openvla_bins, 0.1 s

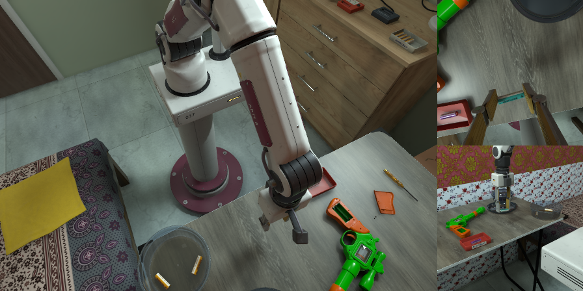R 153 201 661, 7 56 83, -91 37 -17, 50. Camera 781, -5 -55 -84

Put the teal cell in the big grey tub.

110 132 126 128 128 128 72
